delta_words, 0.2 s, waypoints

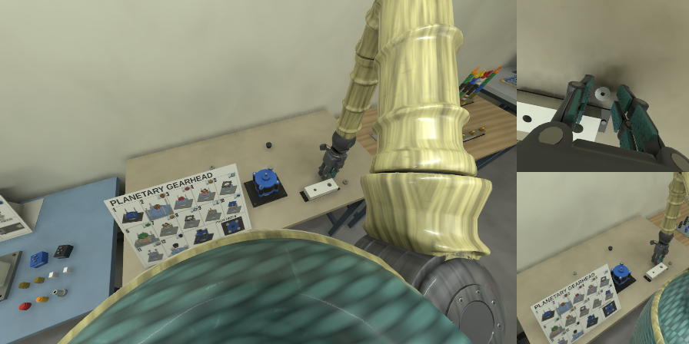R 334 760 554, 0 100 0, 95 0 32, 40. Base. Head -21 53. Camera 791, 0 80 60, 100 0 0

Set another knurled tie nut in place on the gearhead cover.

R down 9 near 1 tipaway 0 B500500500
